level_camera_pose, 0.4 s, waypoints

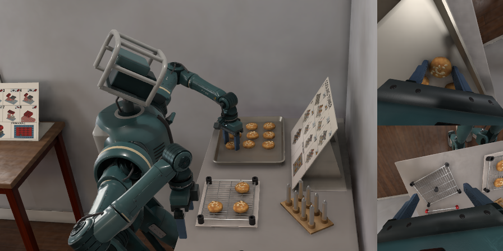R -107 893 1065, 0 100 0, 16 0 99, 110. L 61 1111 1791, 0 100 0, -59 0 81, 58. Base. Camera 1127, -5 49 87, 99 11 0
R473723516500600500516500599110 L515778698500600500441500581058 B500500500

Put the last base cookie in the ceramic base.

L515778698500600500441500581052
